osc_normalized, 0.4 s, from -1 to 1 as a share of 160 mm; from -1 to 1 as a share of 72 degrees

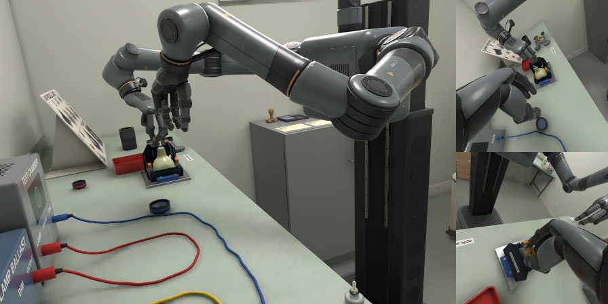R 584 -223 117, 0 1 -100, -50 87 1, 16, tips 17 31 123, 25 64 124, 6 62 123, -14 43 57. L 583 36 187, 0 1 -100, -17 99 1, 30, tips 17 -24 123, 26 -70 125, 6 -71 125, -13 -40 67. Base. Camera 794 788 322, -38 -89 -26, -90 42 -10

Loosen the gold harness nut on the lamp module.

[-0.002, -0.001, 0.003, 0.001, -0.002, 0.031, 0.57, -0.011, -0.118, 0.034, 0.004, 0.077, 0.017, 0.000, 0.048, 0.014, 0.000, -0.006, 0.000, 0.000, 0.000, 0.000, 0.000, 0.000, 0.000, 0.36, 0.000, 0.000, 0.000, 0.000, 0.000, 0.000, 0.000, 0.000, 0.000, 0.000, 0.000, 0.000, 0.000, 0.000, 0.000]
